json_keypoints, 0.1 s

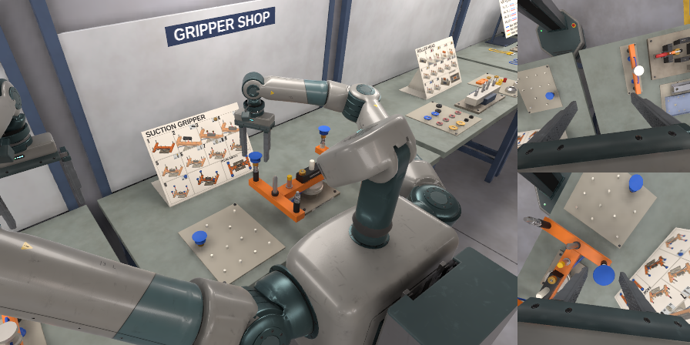R 673 -163 206, 0 0 -100, 86 51 0, 74. L 545 472 375, 0 0 -100, 0 100 0, 128. Base. Camera -193 397 887, 67 -44 -59, -56 -83 -2
{"right": {"points": [672.7, -162.7, 326.4, 632.0, -187.2, 206.6, 713.1, -139.1, 206.3]}, "left": {"points": [544.5, 472.0, 495.2, 544.5, 545.9, 375.1, 544.7, 397.9, 375.3]}, "base": [0.0, 0.0, 0.000]}

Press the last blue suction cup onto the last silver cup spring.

{"right": {"points": [667.8, -149.7, 359.0, 625.7, -175.0, 239.2, 709.4, -125.3, 238.8]}, "left": {"points": [544.0, 471.8, 495.4, 544.0, 545.8, 375.5, 544.2, 397.8, 375.4]}, "base": [0.1, 0.1, 0.000]}
